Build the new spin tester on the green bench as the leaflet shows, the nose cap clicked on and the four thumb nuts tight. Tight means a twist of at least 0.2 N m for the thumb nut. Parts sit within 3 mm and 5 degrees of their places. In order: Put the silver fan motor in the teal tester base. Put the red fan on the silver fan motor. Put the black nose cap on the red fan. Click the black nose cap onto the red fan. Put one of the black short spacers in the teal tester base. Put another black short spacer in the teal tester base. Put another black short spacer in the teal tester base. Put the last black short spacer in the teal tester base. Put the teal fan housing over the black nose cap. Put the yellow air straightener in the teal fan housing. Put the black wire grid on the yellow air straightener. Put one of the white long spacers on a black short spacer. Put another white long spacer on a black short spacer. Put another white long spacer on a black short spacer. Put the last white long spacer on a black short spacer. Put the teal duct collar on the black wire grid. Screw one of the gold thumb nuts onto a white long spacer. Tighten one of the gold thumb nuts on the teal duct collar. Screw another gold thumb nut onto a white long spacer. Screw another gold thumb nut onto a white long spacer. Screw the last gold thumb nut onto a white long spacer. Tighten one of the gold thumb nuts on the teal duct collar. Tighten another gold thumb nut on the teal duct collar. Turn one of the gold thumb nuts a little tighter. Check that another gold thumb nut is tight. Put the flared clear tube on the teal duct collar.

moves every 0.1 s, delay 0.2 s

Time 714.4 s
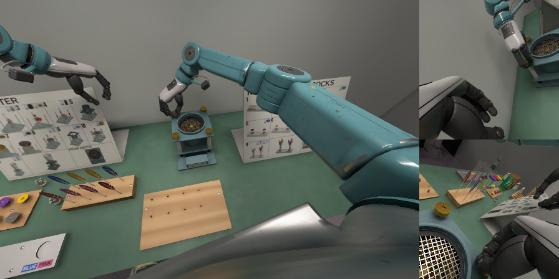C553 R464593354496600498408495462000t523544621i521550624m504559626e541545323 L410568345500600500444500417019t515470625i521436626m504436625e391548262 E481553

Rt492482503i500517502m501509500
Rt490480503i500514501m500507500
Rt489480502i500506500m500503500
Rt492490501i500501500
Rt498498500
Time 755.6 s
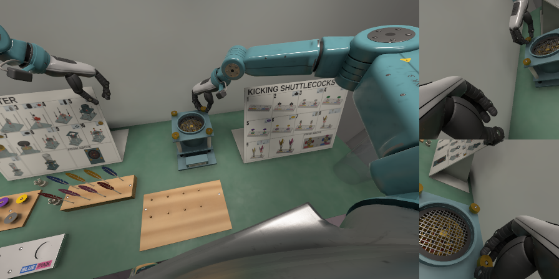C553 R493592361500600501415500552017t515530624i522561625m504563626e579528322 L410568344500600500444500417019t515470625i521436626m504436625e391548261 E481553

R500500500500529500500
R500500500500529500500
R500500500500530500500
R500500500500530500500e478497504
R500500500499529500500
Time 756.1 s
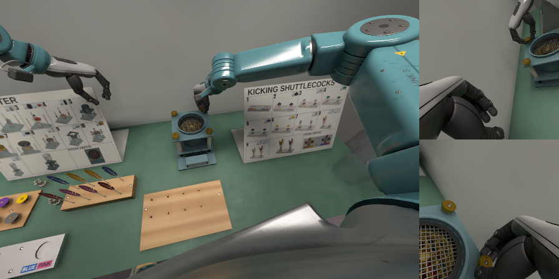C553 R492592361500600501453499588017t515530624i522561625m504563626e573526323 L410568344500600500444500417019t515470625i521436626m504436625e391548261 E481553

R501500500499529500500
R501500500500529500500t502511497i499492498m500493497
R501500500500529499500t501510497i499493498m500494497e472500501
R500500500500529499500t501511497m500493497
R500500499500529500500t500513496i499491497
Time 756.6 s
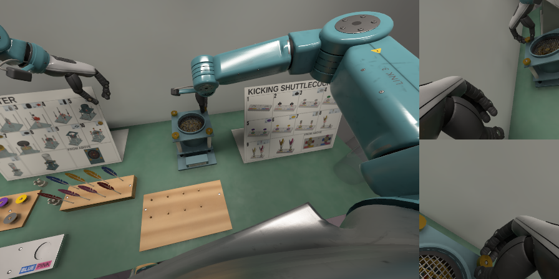C553 R492591361500600500504500600017t516530624i522562625m504563626e562525324 L410568344500600500444500417019t515470625i521436626m504436625e391548261 E481553

R501500499500529500500t500514496
R501500499500529500500i499490497
R501500499500529500500e473504497
R500500499500528500500
R500500499499525500500
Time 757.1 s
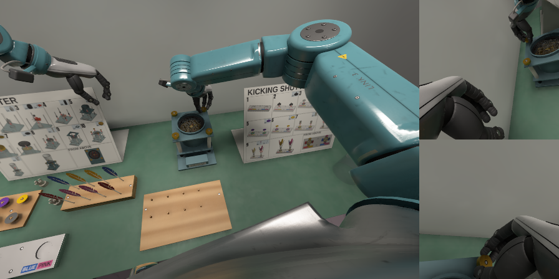C553 R492592362500600501555499584017t516530624i522562625m504563625e548528324 L410568345500600500444500417019t515470625i521436626m504436625e391548261 E481553

R500501499499521500500
R500501499500515500500
R500501499500510500500
R500501499499505500500
R499501499499502500500
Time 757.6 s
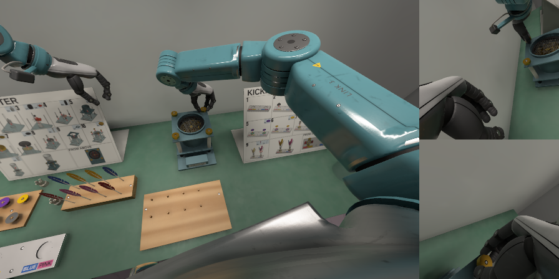C553 R492593362500600501584499554017t516530624i522561625m504563625e538531322 L410569345500600500444500417019t515470625i521436626m504436625e391549261 E481553

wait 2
Rt500510497i499493497m501495498
Rt500503499i500498499m500498499
Rt500499500i500501500m500501500
Rt500499500i500501500m500501500
Rt500498500i500501500m500502500
Rt500497500i500502500m500502500
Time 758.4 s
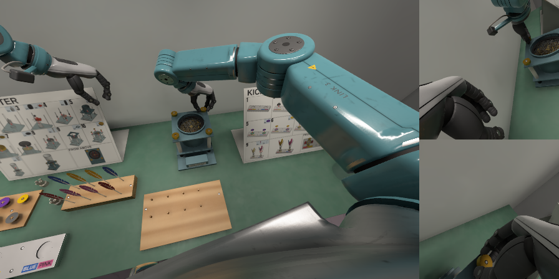C553 R492593362500600500587500549020t516529624i522563625m504564626e536532322 L410569345500600500444500417019t515470625i521436626m504436625e391548261 E481553

Rt500495500i500506500m500506500
Rt499497501i499507500
hold
Rt499499500i499501500m500500499
hold
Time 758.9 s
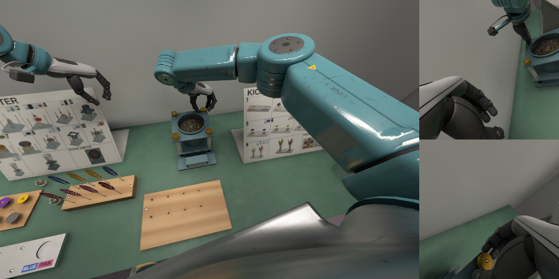C553 R492593362500600500587500550031t516524624i522570625m504570626e536532322 L410569345500600500444500417019t515470625i521436626m504436625e391549261 E481553

hold
Ri500499500
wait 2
R500498500500497500500
R501496500500493500500
R501496500500488500500
R500497499500482500500
R499498500500472500500e523488504
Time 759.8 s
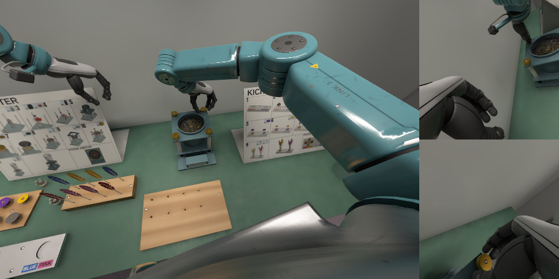C553 R492592362500600500584500554031t515524624i521570625m504570625e537531322 L410569345500600500444500417019t515470625i521436626m504436625e391548261 E481553

R499499500500463500500
R500499499500458500500
R500500499500457500500
R500500499500457500500e539494500
R500500499499458500500
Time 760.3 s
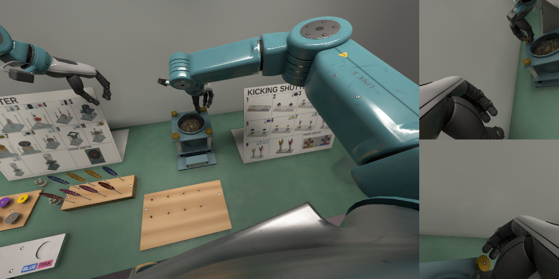C553 R492591362501600500544499590031t515524624i521570625m504570625e551526324 L410568345500600500444500417019t515470625i521436626m504436625e391548261 E481553

R501499499499458500500
R501499500500457500500e535500495
R500500500500457501500
R500500500499458501500
R501501500499459500500
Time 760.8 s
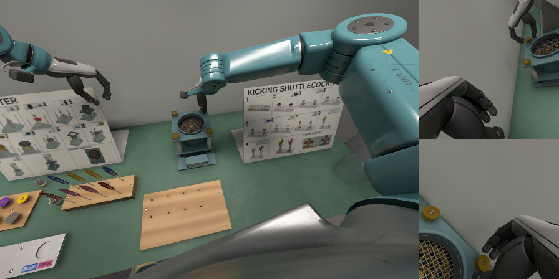C553 R492591361501600501467500594031t515524624i521570625m504570625e570525324 L410569345500600500444500417019t515470625i521436626m504436625e391548261 E481553

R501500501499461500500
R501500501500462500500
R500500500500462501500
R500500501500461500500e494526503
R501500500500459500500
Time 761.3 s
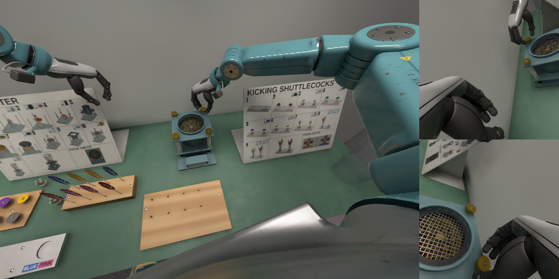C553 R493591361501600501412501548031t515524624i521570625m504570625e578528322 L410569345500600500444500417019t515470625i521436626m504436625e391549261 E481553

R501501500499462500500
R500501500500471500500
R500503499500479500500
R500503499500485500500
R500502500500489500500
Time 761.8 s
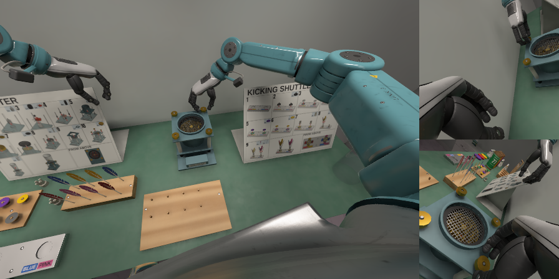C553 R493591362500600500401500484031t515524624i521570625m504570625e571539324 L410569345500600500444500417019t515470625i521436626m504436625e391548261 E481553

R501503500500493499500
R500502500500496499500
hold
R500501500500499500500
hold
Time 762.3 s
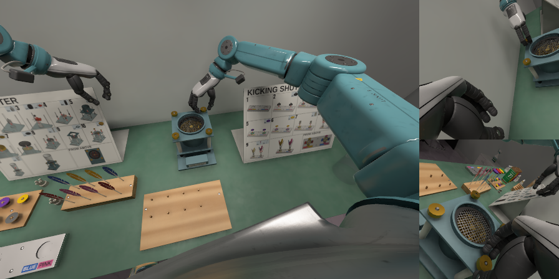C553 R493592361500600500406500466031t515524624i521569625m504570625e566541325 L410569345500600500444500417019t515470625i521436626m504436625e391548261 E481553

hold
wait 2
Rt500504500i500495500m500496500
hold
Rt500504500i500495500m500496500
Rt500504500i500495500m500496500
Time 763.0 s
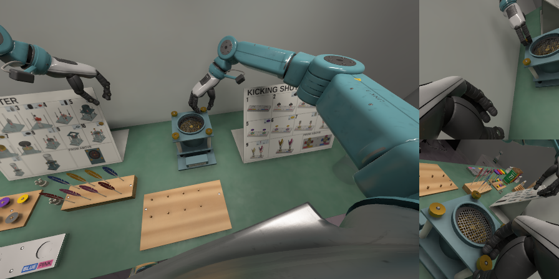C553 R493593361500600500406500466026t515526624i521566625m504568625e566541325 L410569345500600500444500417019t515470625i521436626m504436625e391548261 E481553

Rt500499500i500495500m500496500
Ri500500499m500496500
Ri500501499m500498500
Rt501507499i500495499m501500500
Rt501512498i500491499m501498499
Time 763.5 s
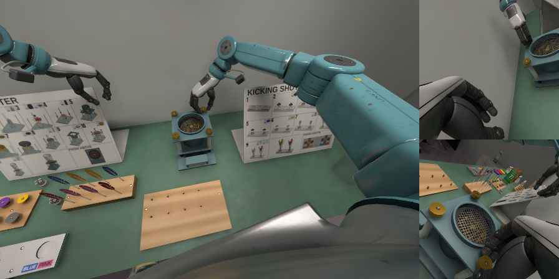C553 R493593361500600500406500466022t515526624i521563625m504562625e566541325 L410569345500600500444500417019t515470625i521436626m504436625e391548261 E481553

Rt500508499i500493499m500499499
Rt500508498i499493498m500497499
R500500500500501500500t501510497i499492497
R500500500500504500500t501511497m500497499
R500500500500508500500i500492497
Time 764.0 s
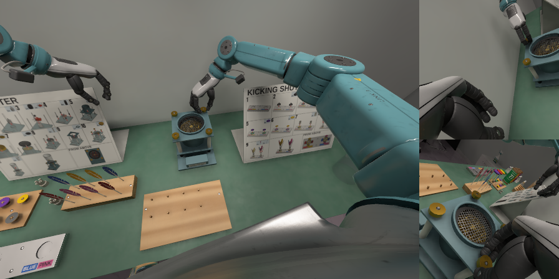C553 R493593361500600500406500466019t515528624i521562626m504563625e566541325 L410569345500600500444500417019t515470625i521436626m504436625e391548261 E481553

R500500500501513500500e514494499
R500500500501518500500t501512497
R500500501500523500500i499492498
R500500501500527500500t502513496i499491497m500496498
R500500501500528500500t502510497i499492497
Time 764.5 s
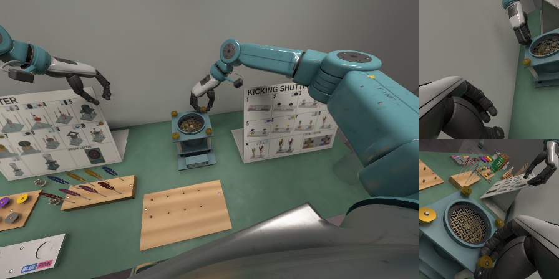C553 R493592361501600501401501488017t515529624i522560625m504563625e571539324 L410568345500600500444500417019t515470625i521436626m504436625e391548261 E481553

R500500501500529501500t502512497i499491497e513484497
R500500501500529501500t502513496i499490497m501495498
R500500501501529500500
R500500501500529500500
R500500501500530500500
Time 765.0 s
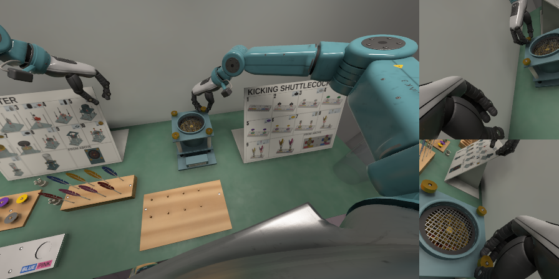C553 R493592361500600500408500538017t515530624i522560625m504563625e579532322 L410568344500600500444500417019t515470625i521436626m504436625e391548261 E481553

R501500501500530500500
R501500501500529500500
R501500501500529500500
R501500501500530500500e484497503
R501500501500530500500
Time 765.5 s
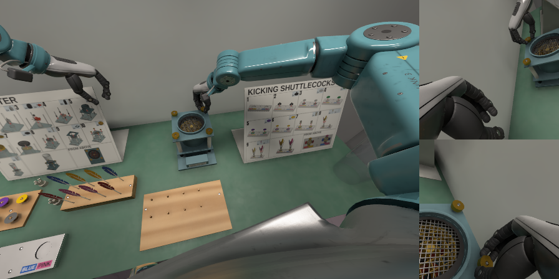C553 R492592361500600500439500580016t515530624i522560625m504563625e577527322 L410568344500600500444500417019t515470625i521436626m504436625e391548261 E481553

R501500500500529499500
R501500500500529499500
R501500500500530500500e476498503
R502500500500530500500
R502500500499529499500
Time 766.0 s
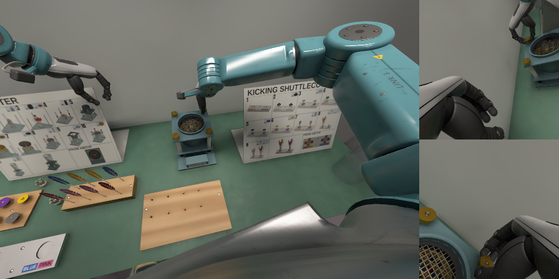C553 R492593362500600501488499599016t515530624i522560625m504563625e567528324 L410569345500600500444500417019t515470625i521436626m504436625e392549261 E481553

R501500499499529499500
R501500499500530500500
R502500499500530500500e473502499
R502500499499529499500
R501500499499529499500
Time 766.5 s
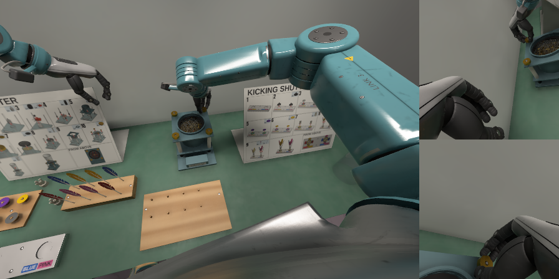C553 R492593362500600501541499591016t516530624i522560625m504563625e554529325 L410569345500600500444500417019t515470625i521436626m504436625e392548261 E481553

R501500499499529500500
R501500498499525500500
R501500498499521500500
R500500498499516500500
R500500498499511500500
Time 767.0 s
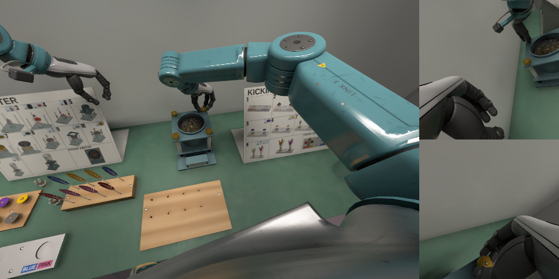C553 R492592362500600501579499561016t516530624i522560625m504563625e541532323 L410568345500600500444500417019t515470625i521436626m504436625e391548261 E481553

hold
R500500498499502500500
hold
hold
Rt501510498i499492497m500497499
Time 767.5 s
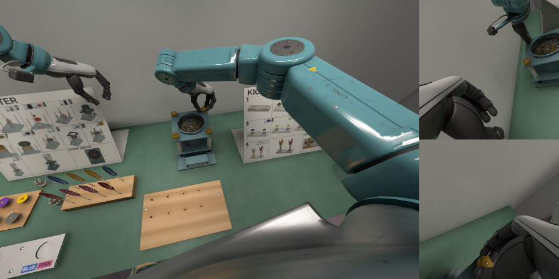C553 R492592362500600501587499550016t516530624i522560625m504562625e537533322 L410568345500600500444500417019t515470625i521436626m504436625e391548261 E481553

Rt500503499i500497499m500499499
Rt500499500i500501500m500501500
Rt500499500i500502500m500501500
Rt500499500i500502500m500502500
Rt500498500i500502500m500503500
Rt500495500i500506500m500505500
Rt499496500i499508499
Rt499498500i499506500
Ri499502500
hold
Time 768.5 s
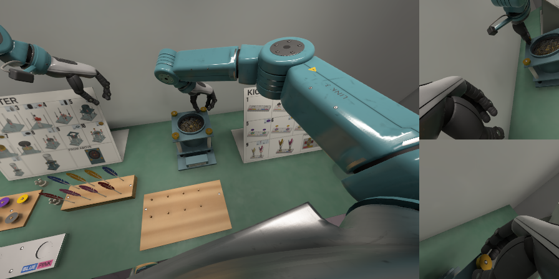C553 R492592362500600500587500550029t516524624i522568625m504568625e536533322 L410568345500600500444500417019t515470625i521436626m504436625e391548261 E481553

Rm500501500
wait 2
R500499500500497500500
R500497500500493500500
R500496499500488500500e510491502
R499496499500482500500
R500497500500472500500
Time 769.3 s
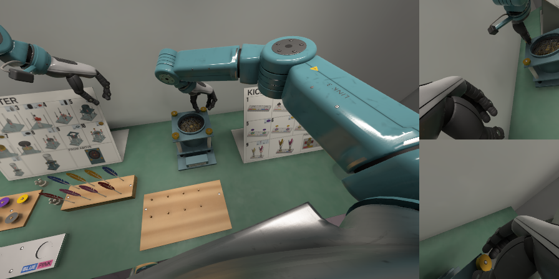C553 R492592362500600500584500554031t515524624i521570625m504570625e538533322 L410568345500600500444500417019t515470625i521436626m504436625e391548261 E481553

R500499500500463500500
R500499500500459500500e537490504
R500500499500458500500
R500500499500458500500
R500500499499458500500e538497498
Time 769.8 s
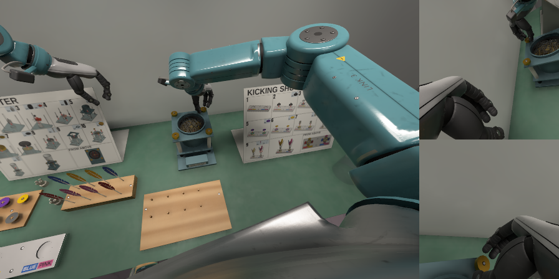C553 R492591362501600500544499590031t515524624i521570625m504570625e551528325 L410569345500600500444500417019t515470625i521436626m504436625e391548261 E481553

R500500499499458500500
R500500499500458500500
R500500499500458501500e531501495
R501500500499458501500
R501500500499459500500
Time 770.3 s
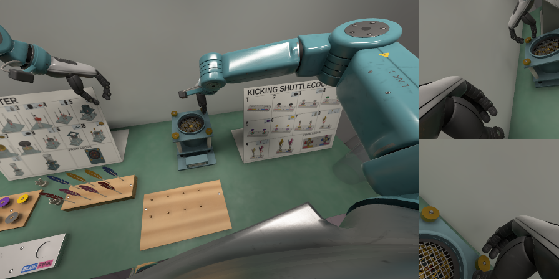C553 R492591361501600501469500595031t515524624i521570625m504570625e570527324 L410568345500600500444500417019t515470625i521436626m504436625e391548261 E481553

R501499501499460500500
R501500500500461501500
R500500501500462501500
R501500501500462500500e493523502
R500500500500459500500
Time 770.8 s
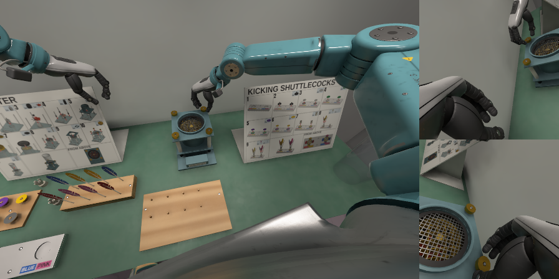C553 R493590361501600500413500549031t515524624i521570625m504570625e579529322 L410568344500600500444500417019t515470625i521436626m504436625e391548261 E481553

R501501499500463500500
R500502499500472500500
R500502500500480500500
R501502500500485500500
R501503500500490499500
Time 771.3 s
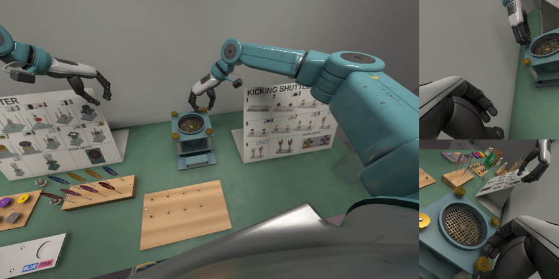C553 R493591361500600500400500491031t515524624i521570625m504570625e572539324 L410569345500600500444500417019t515470625i521436626m504436625e391549261 E481553

R500503500500493499500
R500502500500496500500
R500501500
hold
hold
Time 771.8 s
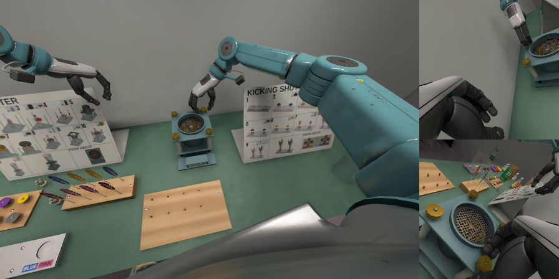C553 R493593361500600500405500469031t515524624i521569625m504570625e567541324 L410569345500600500444500417019t515470625i521436626m504436625e391549261 E481553

Rt500502500i500498500m500497500
Rt500504500i500496500m500496500
Rm500496500
Rt500503500i500496500m500496500
Rt500503500i500496500m500496500
Rt500503500i500496500m500496500
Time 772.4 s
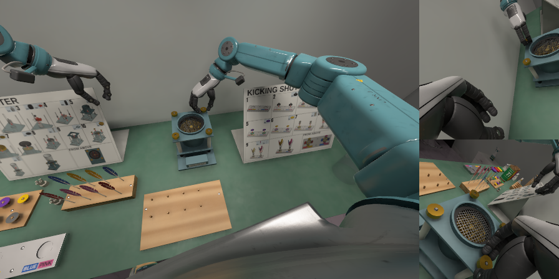C553 R493593361500600500405500469024t515527624i521566625m504566625e567541324 L410569345500600500444500417019t515470625i521436626m504436625e391549261 E481553

Rt500498500i500496500m500501500
Rt500499500i501500500m499500500
Rt500506499i500497499m500498499
Rt501512498i500494498m500495499
Rt501509498i500495498m500497499
Rt500508498i500495498m500496499
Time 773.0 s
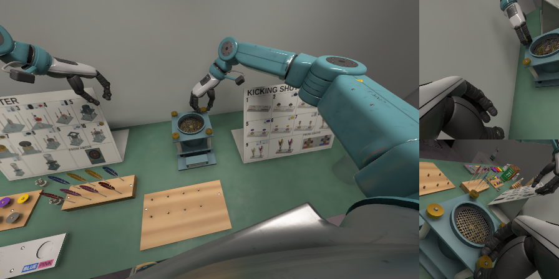C553 R493593361500600500405500469019t515529624i521562625m504564625e567541324 L410569345500600500444500417019t515470625i521436626m504436625e391549261 E481553

Rt500509497i499495498
Rt500510497i499494498m500495498
hold
Rt501510498i500494499
R500500500500502500500
R500500500500506500500
R500500500500511500500
R500500500500516500500
R500500501501521500500e518491498
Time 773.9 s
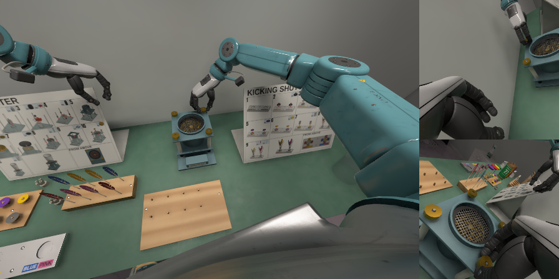C553 R493593361500600500403500475017t515530624i521560625m504563625e568541324 L410569345500600500444500417019t515470625i521436626m504436625e391549261 E481553

R500500501501525500500
R500500501500528500500t501511497i499494498
R500500501500529500500t500512496i499493497m501495498
R500500500500529500500t500514496i499492497m501494498
R500500500500529500500i499491497
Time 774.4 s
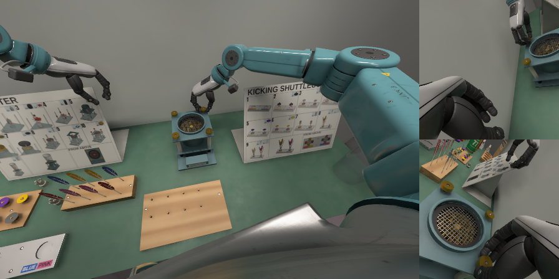C553 R493592361501600501402501517017t516530624i521561625m504563625e577536323 L410568345500600500444500417019t515470625i521436626m504436625e391548261 E481553

R500500501500529501500t501514496e501485499
R500500501500529500500
R500500500500529500500
R500500500500529500500
R500500501500529500500t500512497i500492498
